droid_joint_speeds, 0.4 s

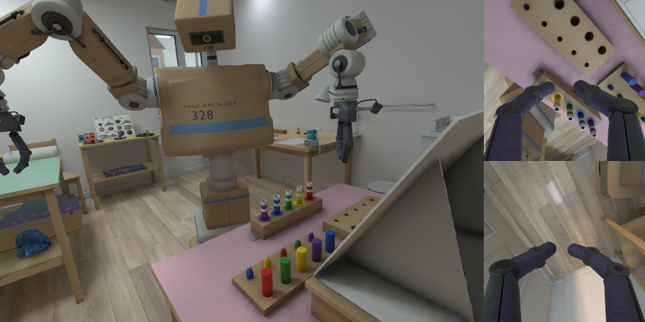R joints 132 14 91 111 63 31 57, 202 -582 226, 0 0 -100, 17 99 0, 13, tips 0 -18 144, 0 12 143. L joints 126 33 -122 104 -72 25 -47, 398 274 197, 0 0 -100, 91 -42 0, 23, tips 0 20 146, 0 -20 147. Torso joints 456. Base. Camera 940 -156 364, -94 25 -25, 27 96 -6

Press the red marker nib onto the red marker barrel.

[0.01, -0.01, -0.01, 0.01, 0.00, 0.01, 0.00, 0.78, 0.000, -0.011, 0.006, 0.000, 0.019, 0.006, 0.00, 0.00, 0.00, 0.00, 0.00, 0.00, 0.00, 0.82, 0.000, 0.000, 0.000, 0.000, 0.000, 0.000, 0.000, 0.000, 0.000, 0.000]
